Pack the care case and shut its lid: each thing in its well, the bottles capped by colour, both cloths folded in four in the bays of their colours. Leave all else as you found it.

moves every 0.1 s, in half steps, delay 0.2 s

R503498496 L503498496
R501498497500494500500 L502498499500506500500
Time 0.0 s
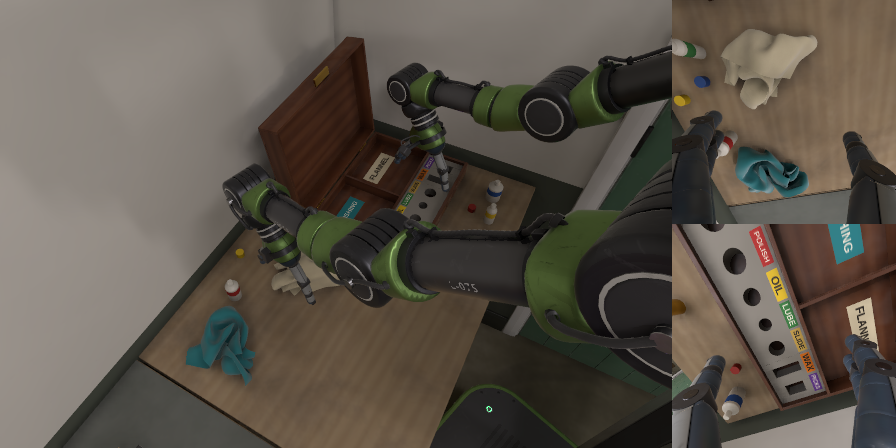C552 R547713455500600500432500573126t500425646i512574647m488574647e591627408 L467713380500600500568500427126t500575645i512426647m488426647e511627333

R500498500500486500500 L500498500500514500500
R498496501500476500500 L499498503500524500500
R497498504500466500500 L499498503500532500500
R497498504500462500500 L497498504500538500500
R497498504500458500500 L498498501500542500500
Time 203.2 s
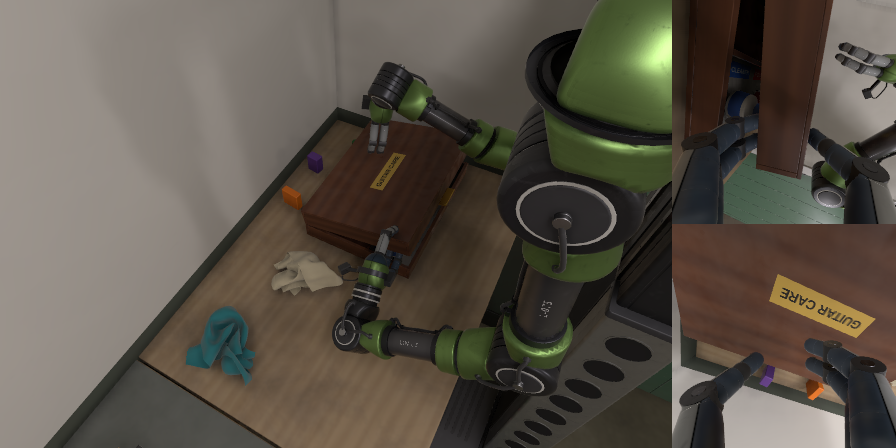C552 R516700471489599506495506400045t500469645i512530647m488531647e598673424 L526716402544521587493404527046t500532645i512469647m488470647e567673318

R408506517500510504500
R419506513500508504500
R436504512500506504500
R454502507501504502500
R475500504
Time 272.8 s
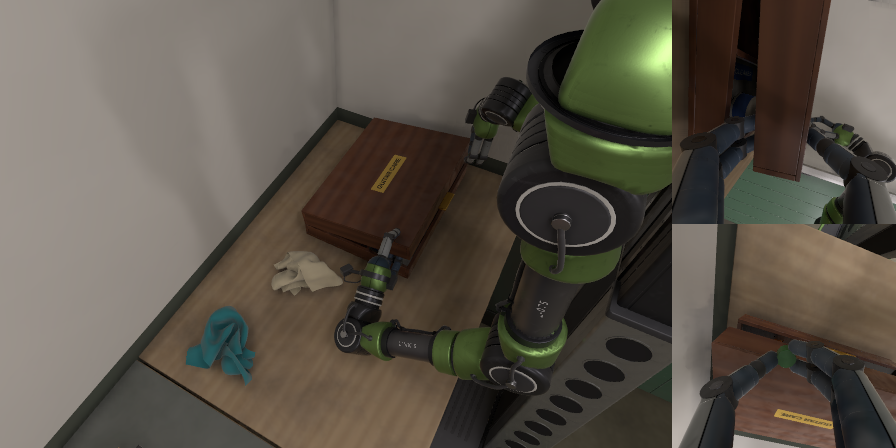C552 R579704458491600505487504401010t500486645i512513647m488513646e652658392 L527719403543519588497403523043t500531645i512469646m488471647e565673319

R505516497
hold
hold
hold
hold
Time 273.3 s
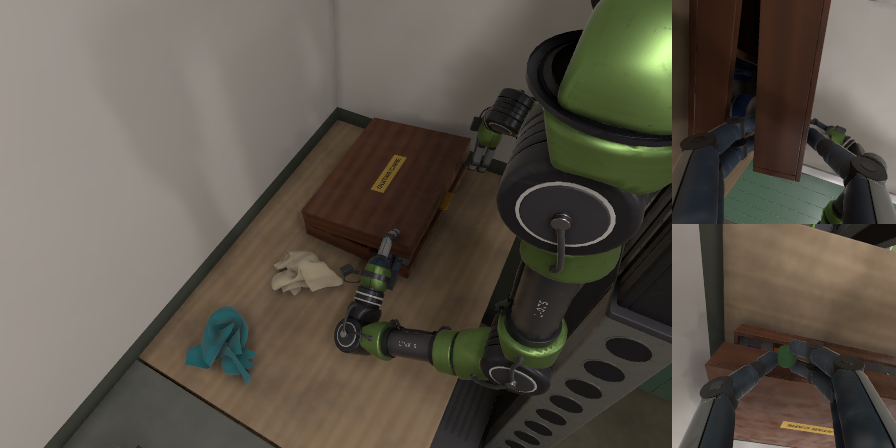C552 R581708457490599506479504402010t500486645i512513647m488513646e656656391 L527719403543519588497403523043t500531645i512469646m488471647e565673319

R502500499
L500494500497500499500
L497486499496500496500
L492470502491500491500
L487452504487500482500
L481440507484500477500
L478434509485500474500
L474432511484500472500
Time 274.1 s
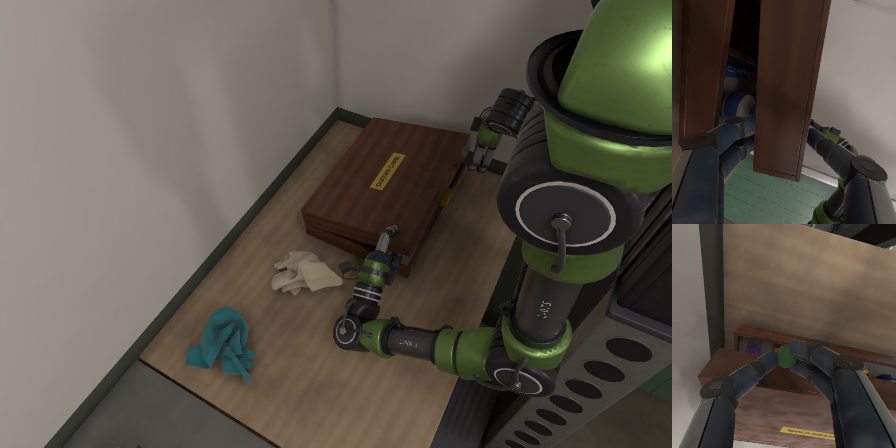C552 R581708457490599506479504402010t500486645i512513647m488513646e656656391 L526715404544520587492404527043t500531645i512469646m488471647e567673318

Rt500514494m500488495 L472434512484500472500
L469436513484500472500
L467440514484500472500
Rt500509497i500490496m500492497 L463440516484500472500
L462442517484500472500
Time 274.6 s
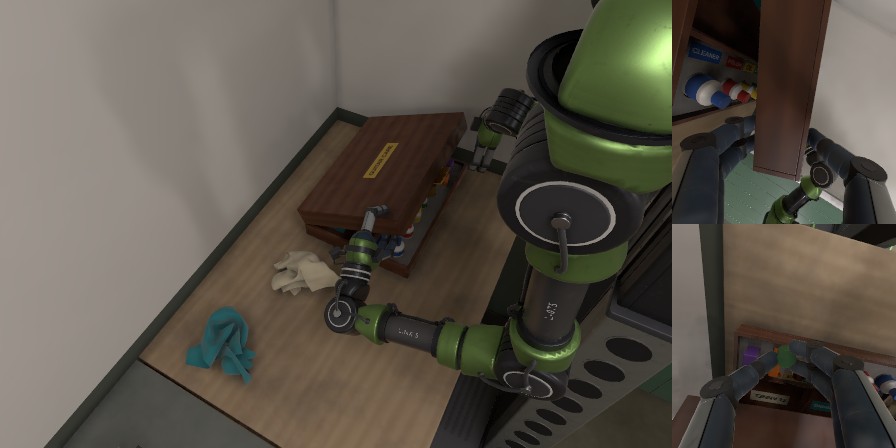C552 R581708457490599506479503402010t500486645i512513646m488512646e656656391 L521701407549521585472412537043t500531645i512469646m488471647e569672317

L458444519482500473500
Rt500510496 L455446518482500473500
L453448519484500472500
L452450520484502472500
L450452521484502472500
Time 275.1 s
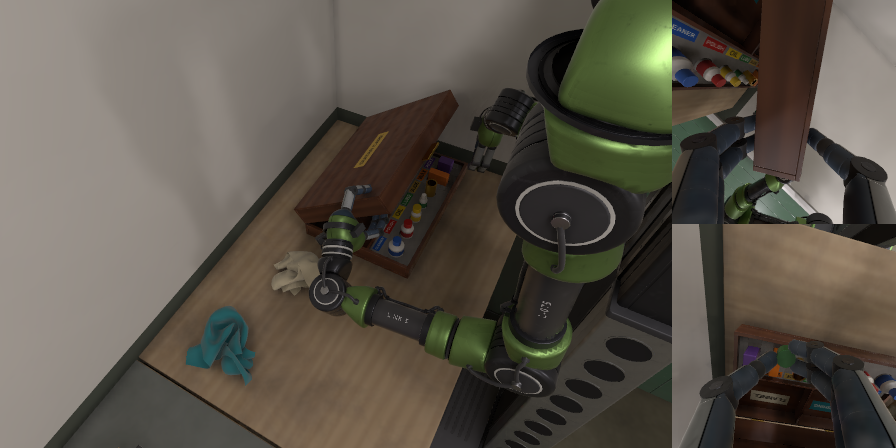C552 R581708457490599506479503402010t500485645i512513647m488512646e656656391 L513689411553520583455424547044t500531645i512469646m488471647e566673318

L446454522484502472500
L445458523484500472500
L444462526482500473500
L447466524483500475500
L451470522486502476500
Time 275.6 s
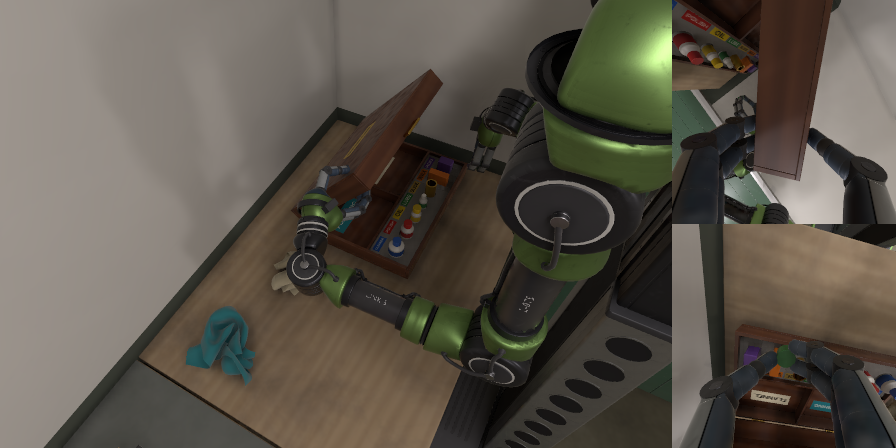C552 R581708457490599506479503402010t500485645i512513647m488513646e656656391 L503680416557518580442440555043t500531645i512470646m488471647e557674323

L459478516488502481500
L468482512491502487500
L479488506494502492500
hold
hold
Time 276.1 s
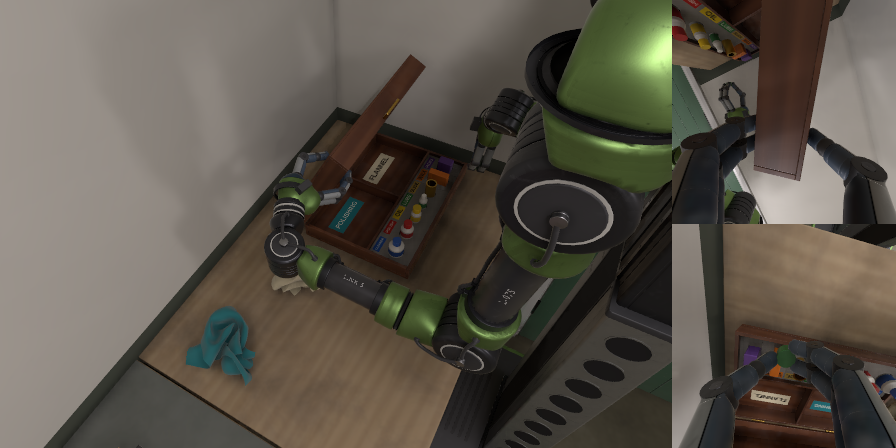C552 R581708457490599506479503402010t500485645i512513647m488513646e656656391 L493674422560516579433457560044t500531646i512470646m488471647e547674328

hold
R487500493499502498500
R472502489497504495500
R454504485494508492500
R444504481491510491500
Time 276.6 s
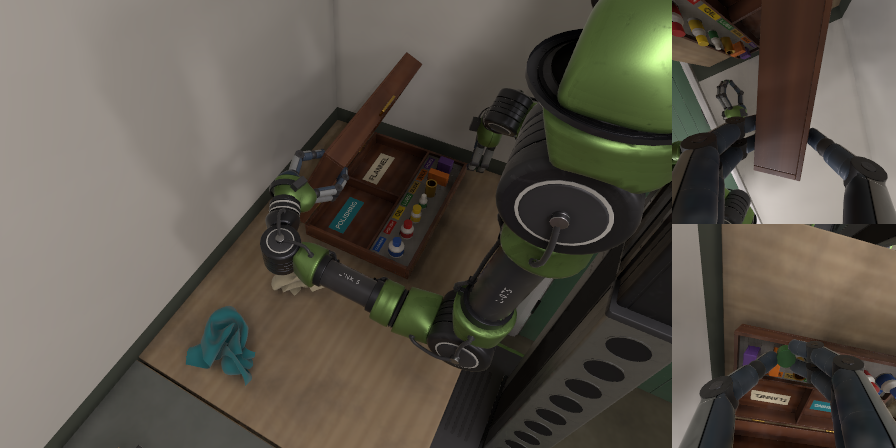C552 R580708457490599505479503402010t500485645i512513647m488512646e656656391 L491673423560515578431460561043t500531646i512470646m488471647e546674329

R437504478488510490500
R434506475487510488500
R434506475487510488500
R435504477490510489500
R437506476490508489500
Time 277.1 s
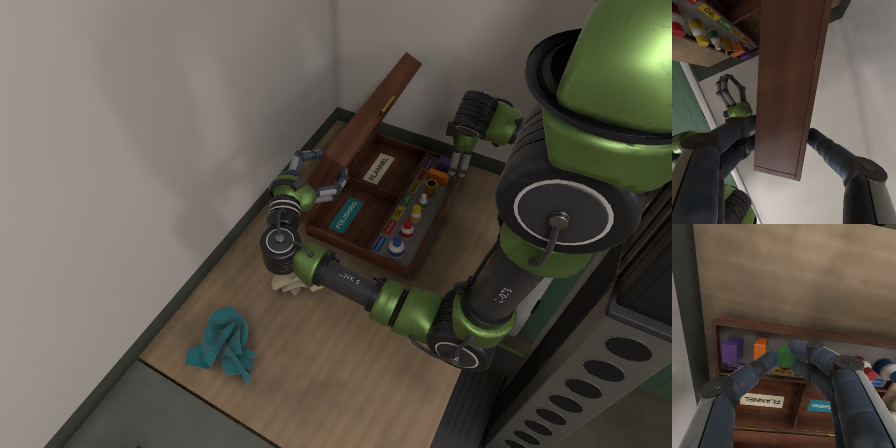C552 R569710453497600500473499404010t500485645i512513647m488512646e646665407 L491673423560515578431460561043t500531646i512470646m488471647e546674329

R439510477491508491500
R446516478492506493500
R457522481
R469520487
R479518490
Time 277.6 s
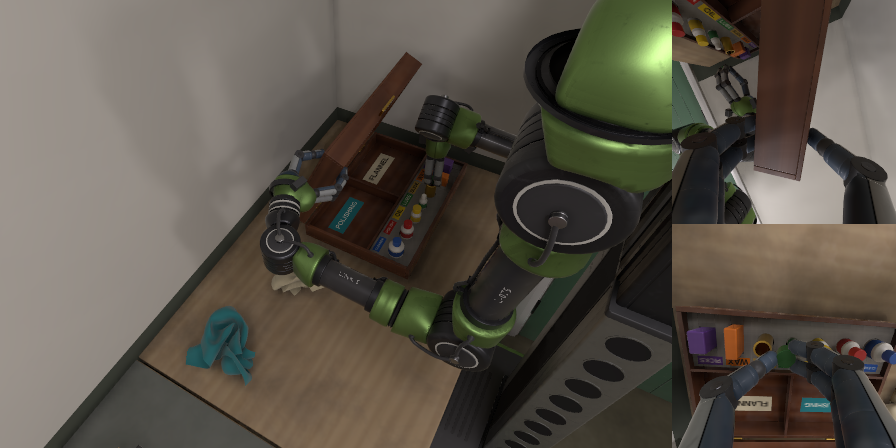C552 R554712448504600492466494406010t500485645i512513647m488512646e629672415 L491673423560515578431460561043t500531646i512470646m488471647e546674329

hold
R496504496
hold
hold
hold
R501500497
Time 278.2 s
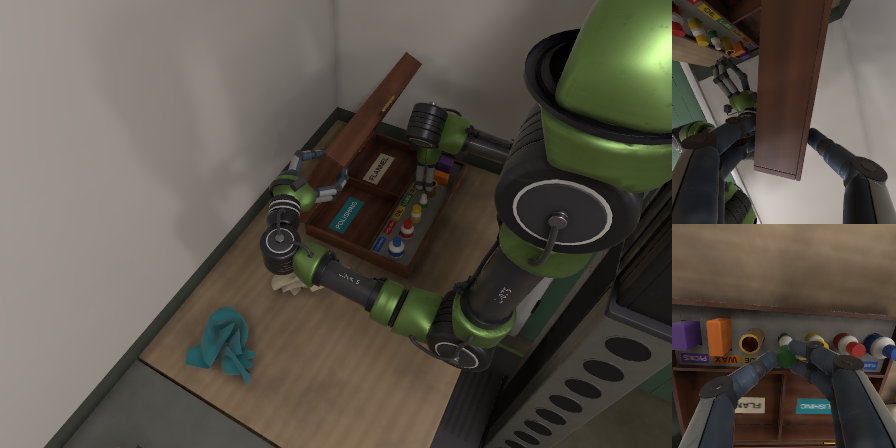C552 R550715447505600492466494406010t500485645i512513647m488512646e625673417 L491673423560515578431460561043t500531646i512470646m488471647e546674328

R502502495
R501504493
R500506491
R499506494
R500506496
R501506497
R501506497
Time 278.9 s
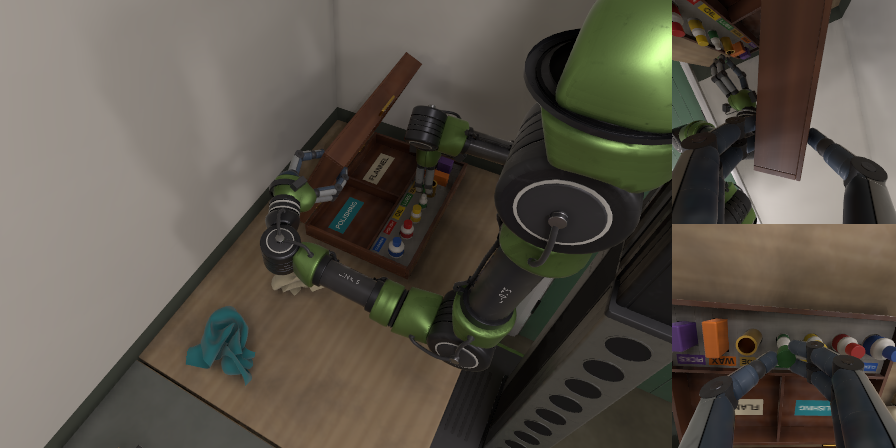C552 R550717446505600492466494406010t500485645i512513647m488512646e625673417 L491673423560515578431460561043t500531646i512470646m488471647e546674328

R501506497
R501506497
R501506497
R501506497
R501506497
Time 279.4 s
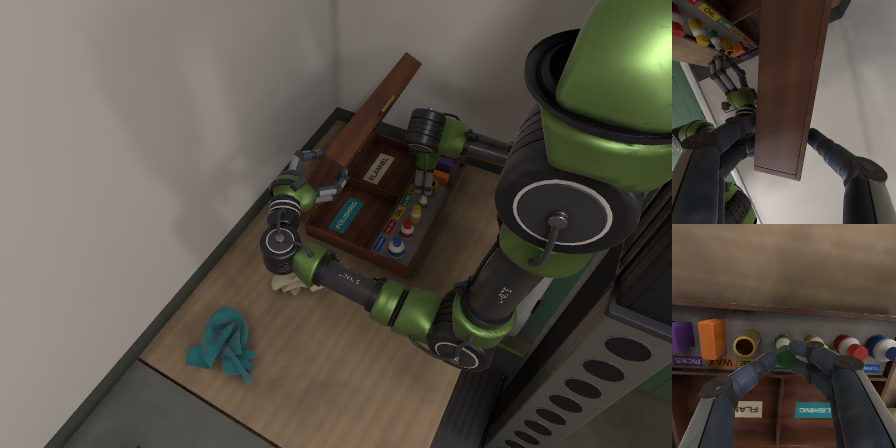C552 R549718446505600492466494406010t500485645i512513647m488512646e625673417 L491673423560515578431460561043t500531646i512470646m488471647e546674328

R503506496
R503506496
R502506499
R502506499
R502506499
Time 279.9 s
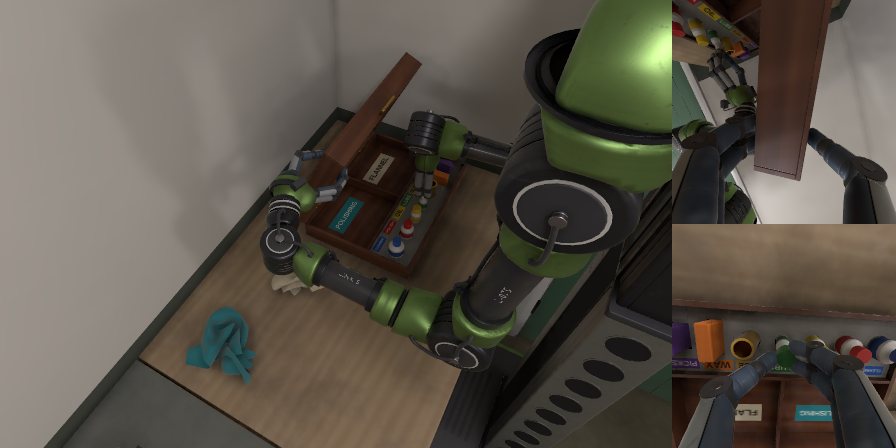C552 R550720446505600492466494406010t500485645i512513647m488512646e625672417 L491673423560515578431460561043t500531646i512470646m488471647e546674328

R501506497
R501506497
R501506497
R502506499
R501498497t500511496 L501498497
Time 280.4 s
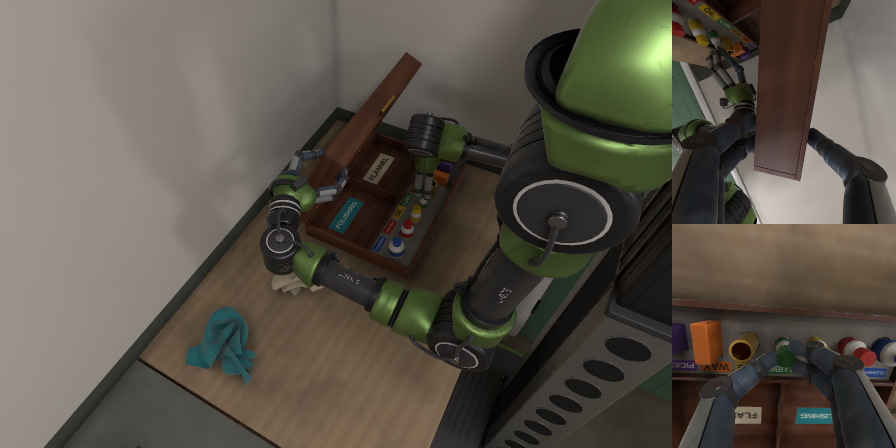C552 R550721446505600492466494406010t500485645i512513647m488512646e625672417 L491673423560515578431460561043t500531646i512470646m488471647e546674328

Rt500512495i500488496m500490496
R501498497
hold
hold
hold
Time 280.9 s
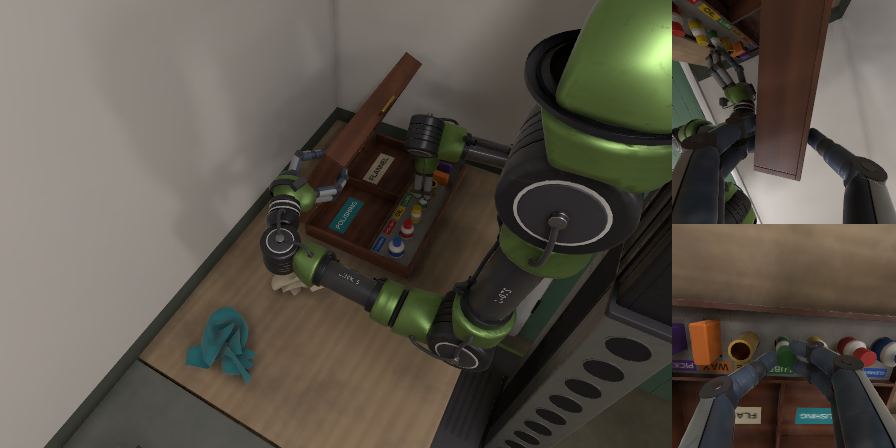C552 R549722446505600492466494406010t500486645i512513647m488512646e625672417 L491673423560515578431460561043t500531646i512470646m488471647e546674329

Rm500491497
Rt500510497i500490496m500492497
R503498501
hold
R504500500t500510496
R504502500
hold
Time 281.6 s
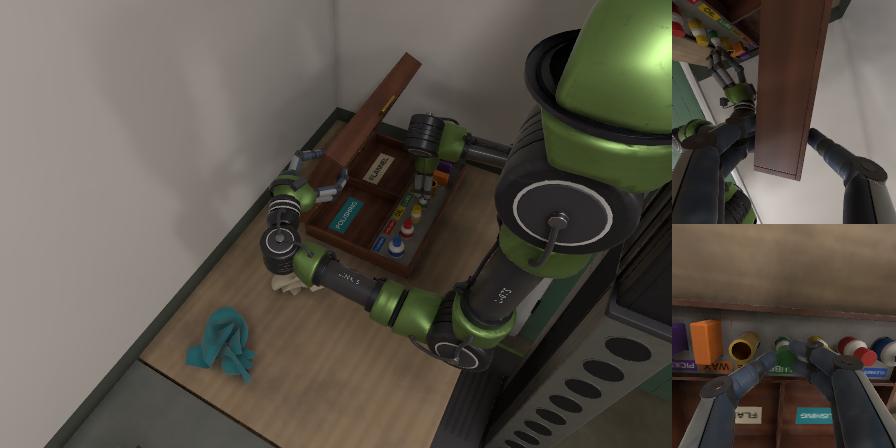C552 R550721446505600492466494406010t500485645i512513647m488513646e625672417 L491673423560515578431460561043t500531646i512470646m488471647e546674329

R502504499
R501506497t500512495i500489495m500491496
R501508497t500513495i500487495m500490496
R502498499t500514494i500486494m500489496 L502498499
R502498499
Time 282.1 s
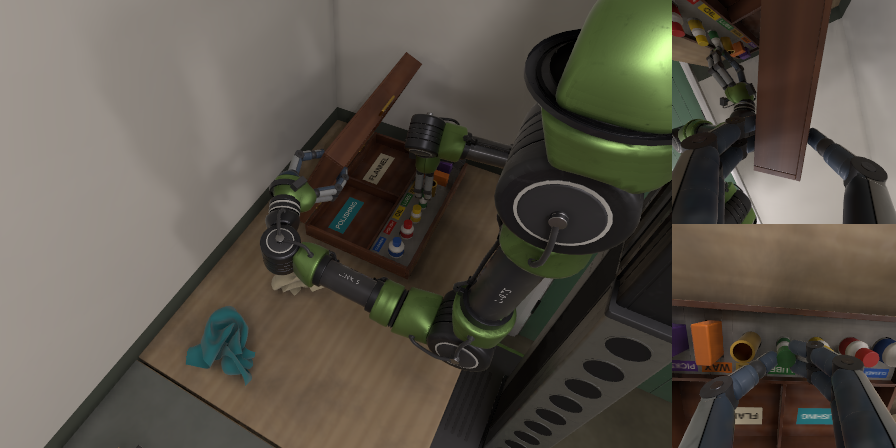C552 R550722446504600492466494406010t500486645i512513647m488512646e625672417 L491673423560515578431460561043t500531646i512470646m488471647e546674329

hold
hold
hold
hold
hold
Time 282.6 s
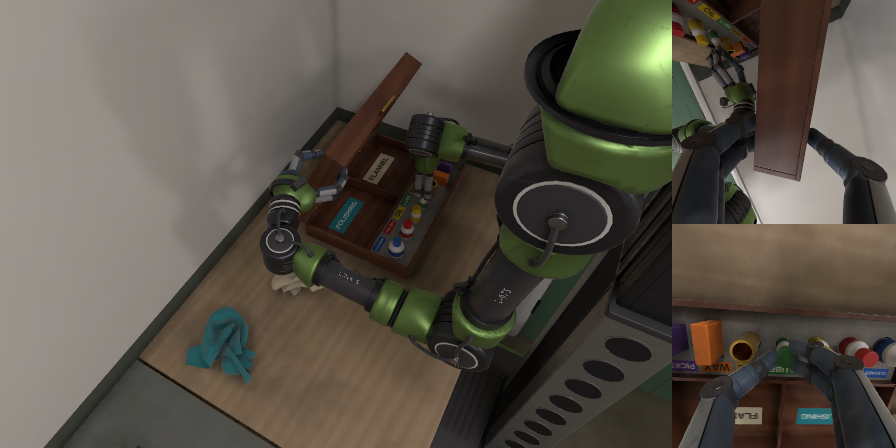C552 R550722446505600492466494406010t500486645i512513647m488513646e625672417 L491673423560515578431460561043t500531646i512470646m488471647e546674329

R504498498t500509497i500490496m500492497
R504496498
R504494498
R502492499
hold
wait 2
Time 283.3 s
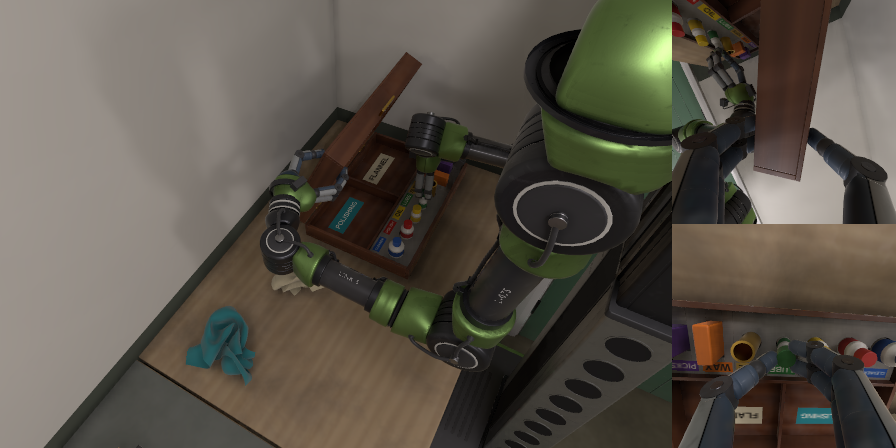C552 R550721446505600492466494406010t500486645i512513647m488513646e626672417 L491673423560515578431460561043t500531646i512470646m488471647e546674329

hold
R499498498
hold
R499500498
hold
R502502499
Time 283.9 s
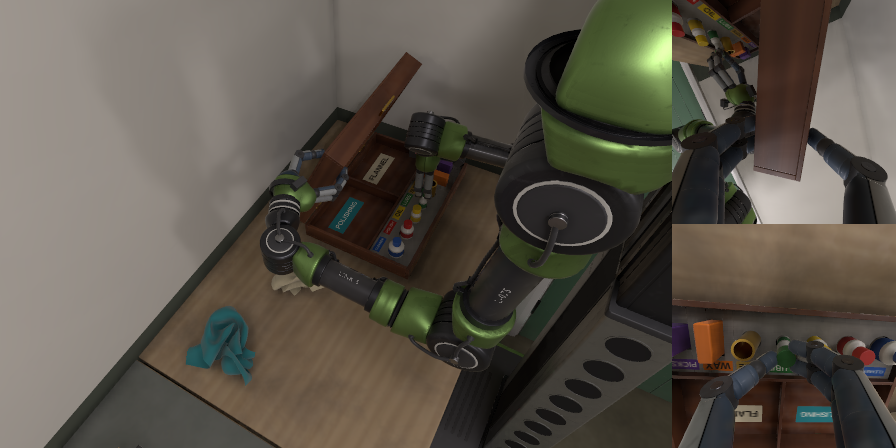C552 R550721446505600492466494406010t500486645i512513647m488513646e625672417 L491673423560515578431460561043t500531646i512470646m488471647e546674329

R502502499
R502504499
R502506499
R502506499
R502506499
R502506499
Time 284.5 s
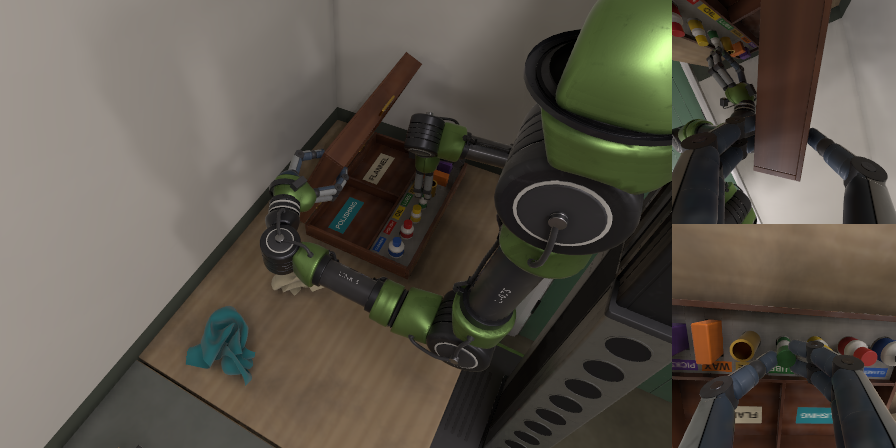C552 R550721446505600492466494406010t500486645i512513647m488513646e625672417 L491673423560515578431460561043t500531646i512470646m488471647e546674329

R501506497
R501506497
R502506499
R502506499
R502506499
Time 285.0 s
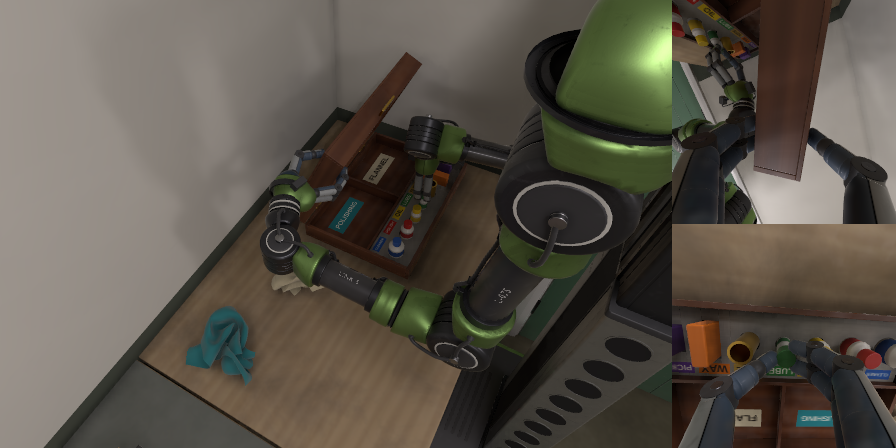C552 R550723446505600492466494406010t500486645i512513647m488513646e625672417 L491673423560515578431460561043t500531646i512470646m488471647e546674329

R502506499
R502506499
hold
R502498499t500512495i500489496
Rt500513495i500488496m500491497
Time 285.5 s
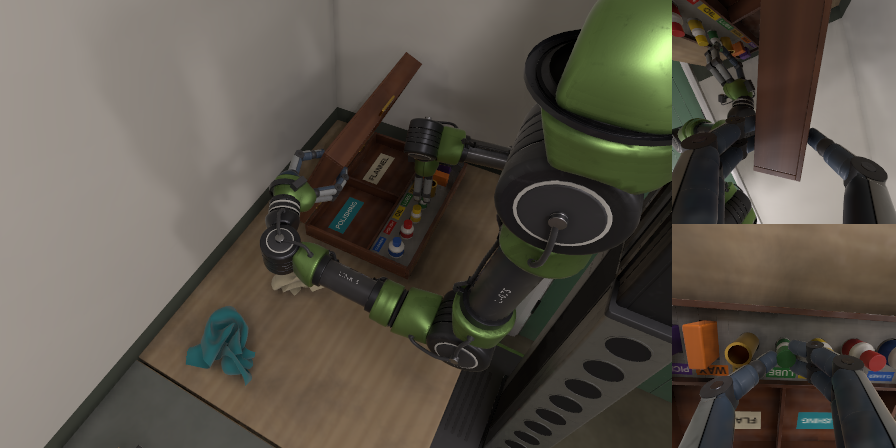C552 R549724446505600492466494406010t500486645i512513647m488513646e625672417 L491673423560515578431460561043t500531646i512470646m488471647e546674329

hold
Ri500488495
hold
hold
R502500499
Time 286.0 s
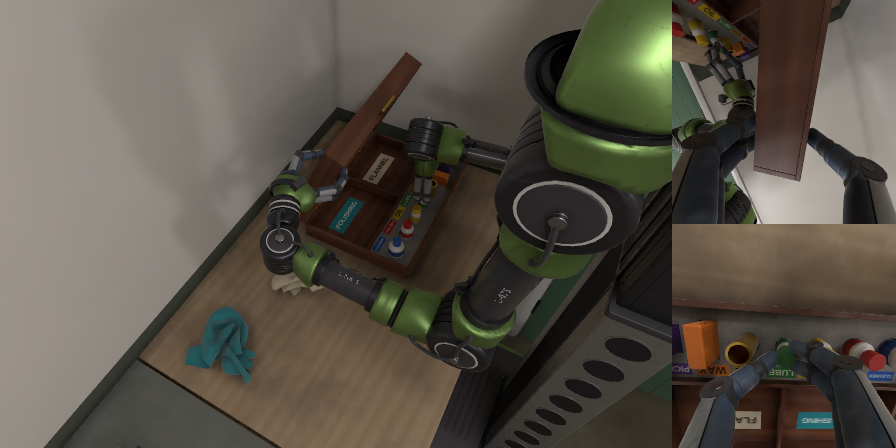C552 R549724446505600492466494406010t500486645i512513647m488513646e625672417 L491673423560515578431460561043t500531646i512470646m488471647e546674329

R502506499t500514494i500486495m500489496
R502512499t500515493i500486494
R504516498t500516493i500485494m500488495
Rt500517492i500483493m500486494
R504512498t500519491i500481492m500484494
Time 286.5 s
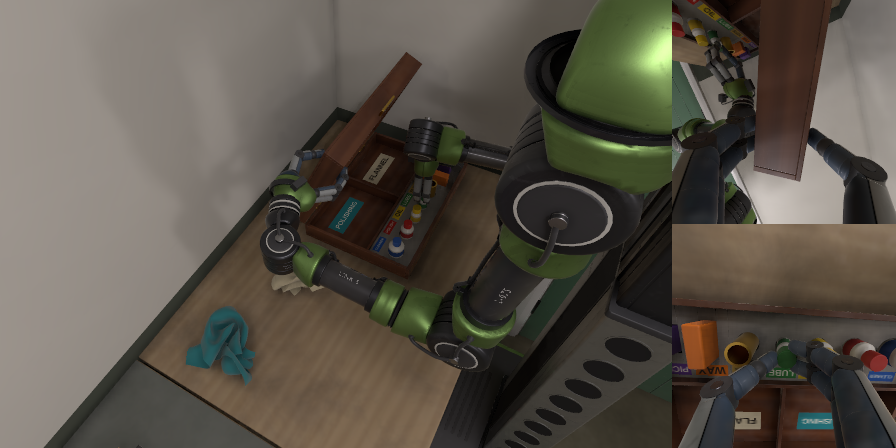C552 R549725446505600492466494406009t500486645i512513647m488513646e625672417 L491673423560515578431460561043t500531646i512470646m488471647e546674329

R504512498t500520490i500481491m500484493
hold
R504514498
hold
hold
R504512498
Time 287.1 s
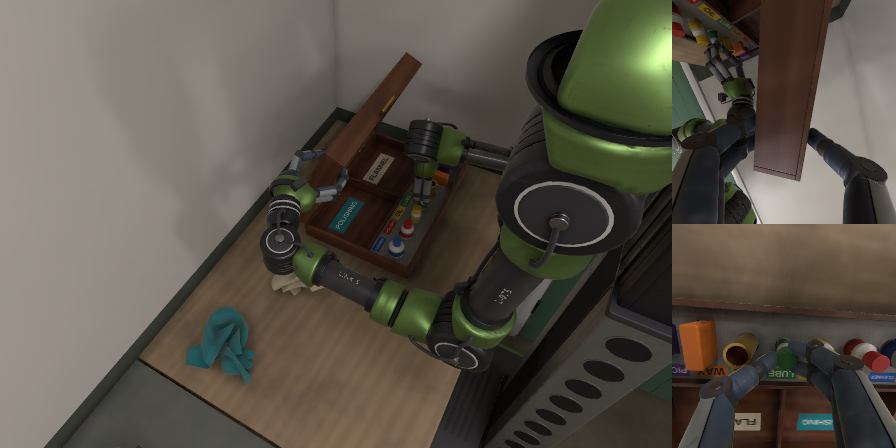C552 R549725446504600492466494406009t500487644i512513646m488512645e625672417 L491673423560515578431460561043t500531646i512470646m488471647e546674329

hold
R504514498
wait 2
R504506498
R504498498
R504492498
R504486498
R504484498t500519492i500484494m500486495
R503484496t500515494i500487495m500489496
hold
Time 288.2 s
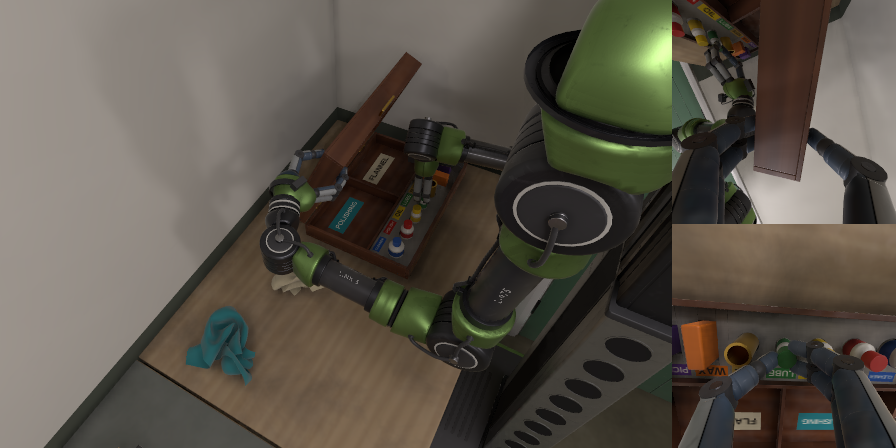C552 R549724446505600492466494406009t500487644i512513646m488512645e625673417 L491673423560515578431460561043t500531645i512470646m488471647e546674329

Ri500486494
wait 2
R502500499
R503502501
R503504501
R503506501
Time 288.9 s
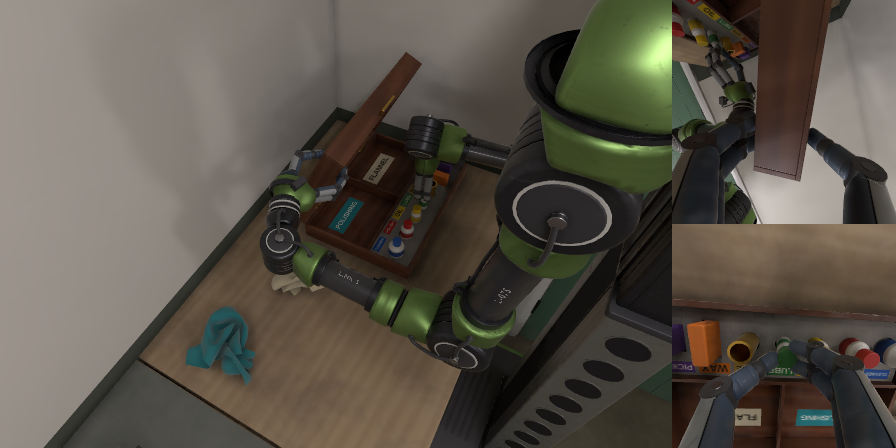C552 R550722446505600492466494406009t500487644i512514647m488513646e625672417 L491673423560515578431460561043t500531646i512470646m488471647e546674329

R502506499
R502506499
hold
R502504499
R502506499
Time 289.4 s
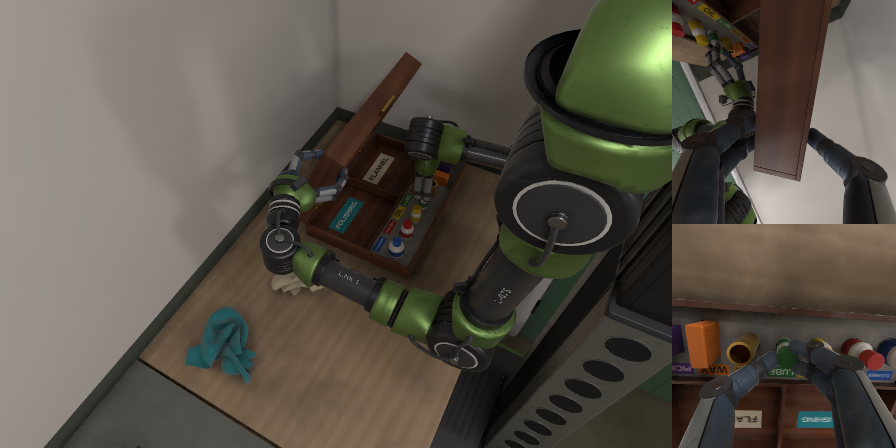C552 R550724446505600492466494406009t500487644i512514647m488513646e625672417 L491673423560515578431460561043t500531646i512470646m488471647e546674329

R502506499
R502504499
hold
Rt500517493i500484494m500486495
R502498499t500520491i500481492m500484493
Rt500521490m500483493
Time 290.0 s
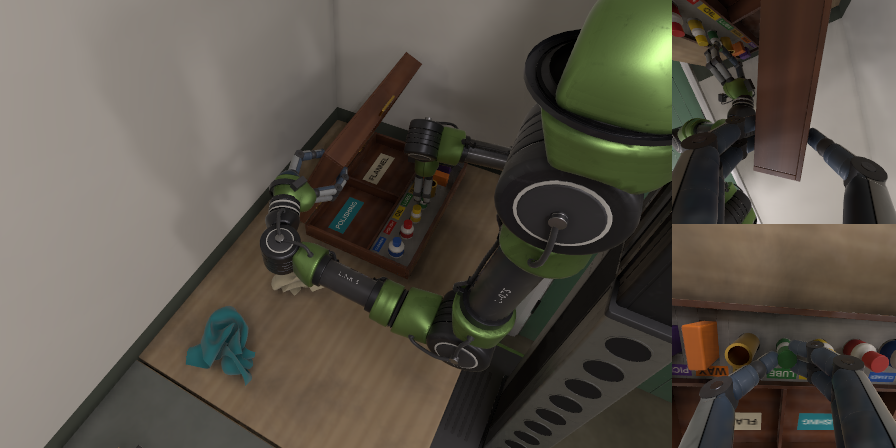C552 R550725446505600492466494406009t500487644i512514647m488513646e625672417 L491673423560515578431460561043t500531646i512470646m488471647e546674329

Ri500481491
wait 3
Rt500516492i500484493m500486494
Rt500506498i500494498m500495498
Rt500499500i500501500m500501500
Rt500498500i500502500m500502500
Rt500497500i500503500m500503500
Rt500497500i500504500m500504500
Rt500492500i500508499m500508500
hold
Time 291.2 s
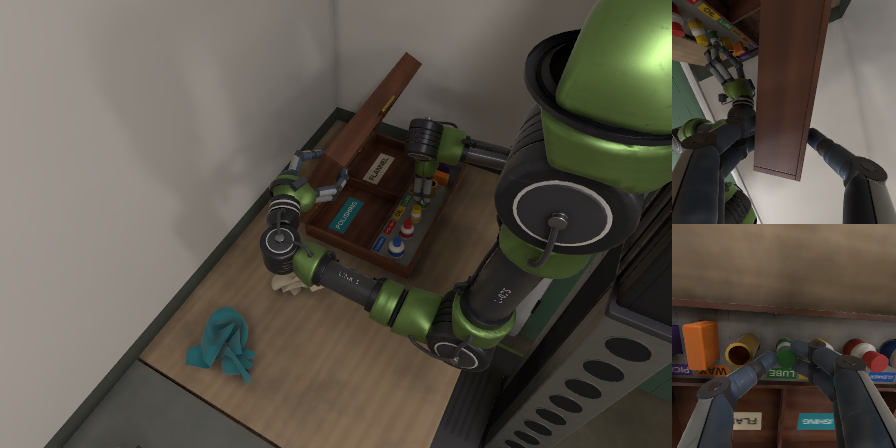C552 R550725446505600492466494406014t500484645i512516647m488515646e625672417 L491673423560515578431460561043t500531646i512470646m488471647e546674329

Rt500495501i500504500m500505501
hold
hold
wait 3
R503484496
R504466496
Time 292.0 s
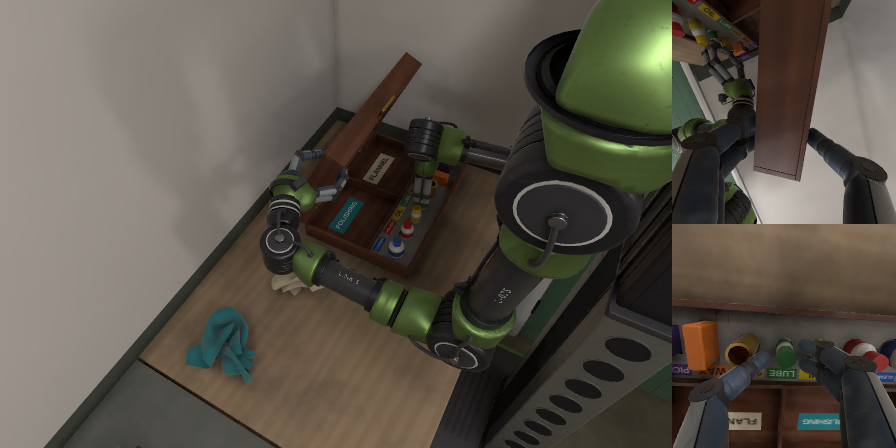C552 R550725446505600492466494406030t500476646i512523647m488523647e625672417 L491673423560515578431460561043t500531646i512470646m488471647e546674329

R513448494502500504500
R521440489505498506500
R534442483511496513500
R543446479514492515500
R546454479517492516500
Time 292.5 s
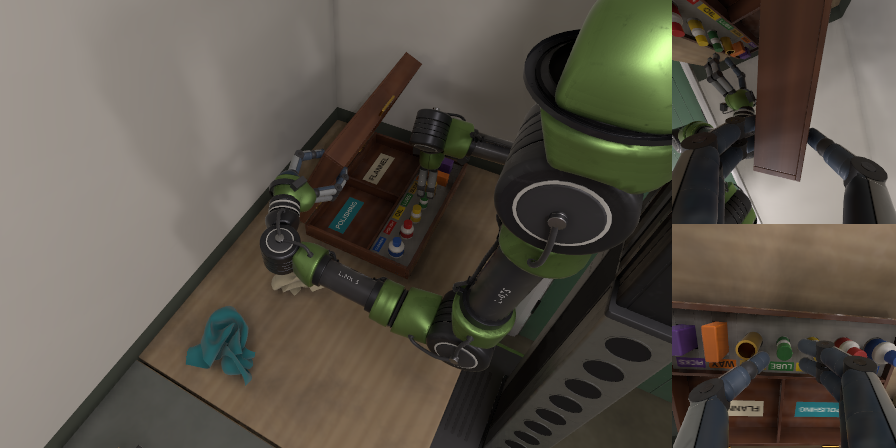C552 R551717445503600493466494406030t500476646i512523647m488523647e628672417 L491673423560515578431460561043t500531646i512470646m488471647e546674329

R544460480515492517500 Lt500491498i500509498m500508497
R534470483513494513500
R525478487509496509500
R514486493504498504500
hold
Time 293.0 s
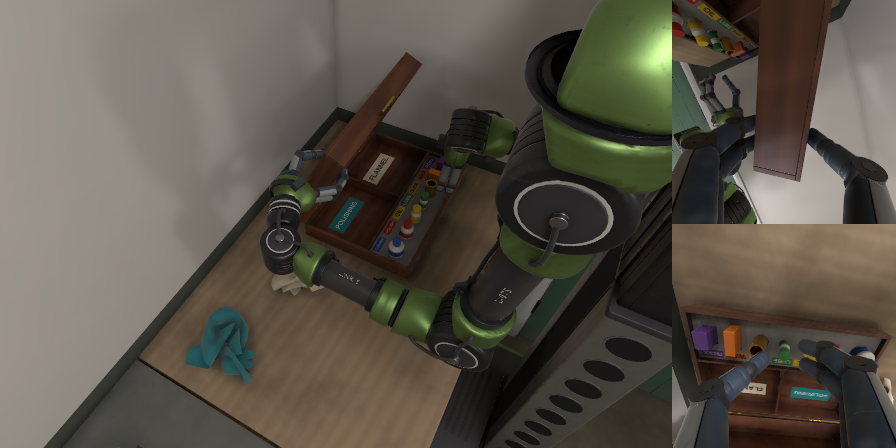C552 R560707441491599505472502404030t500476646i512523647m488523647e644667419 L491673423560515578431460561043t500531645i512470646m488471646e546674329

hold
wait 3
R501502497
hold
hold
hold
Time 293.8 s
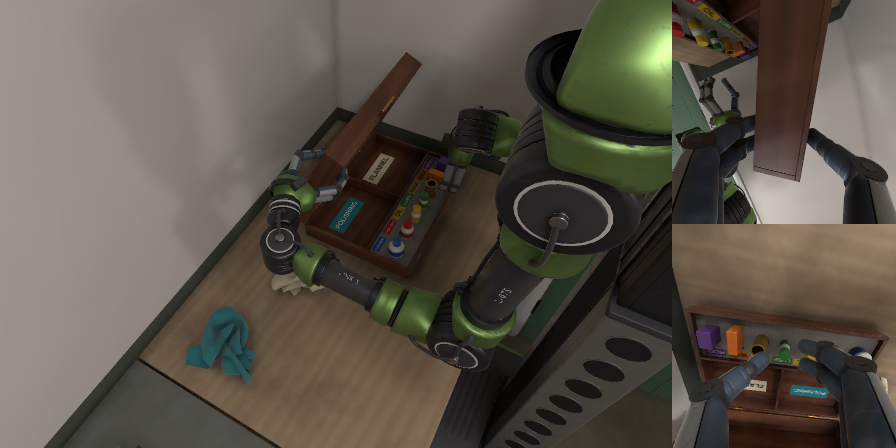C552 R561706441490599506472503404030t500476646i512523647m488523647e647666420 L491673423560515578431460561043t500531645i512470646m488471646e546674329

L496496500499502498500
L489492505496502493500
L475488513492502488500
L466486517489502483500
L459486521488502481500
L455488522487502479500
